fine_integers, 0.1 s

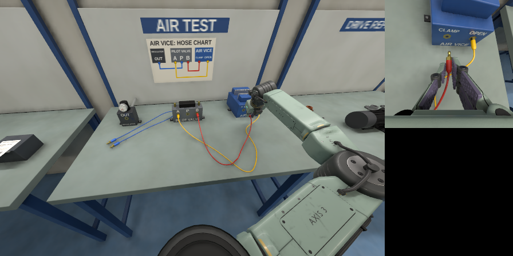R 923 -193 91, 57 -8 -82, 22 -94 25, 13. Base. Head 11 40. Camera 239 17 512, 75 15 -64, 20 -98 0
92306,-19290,9051,28017,4365,8650,1261,0,0,0,1964,6986

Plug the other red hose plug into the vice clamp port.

93639,-19330,8151,28011,5626,8823,14,-13,-2,-1,1984,6986
